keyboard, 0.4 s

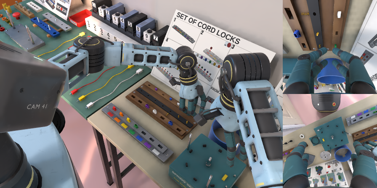R 188 542 355, 0 100 0, -40 0 92, 112, tips 19 -66 131, 19 66 131, -19 66 131, -19 -66 131. L 184 735 593, 23 94 -25, 71 2 71, 11, tips 18 14 131, 19 -14 131, -19 -13 131, -19 14 131. Base. Camera 791, -1 73 68, 100 2 0

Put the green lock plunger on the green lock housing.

L> d7 f4 w2
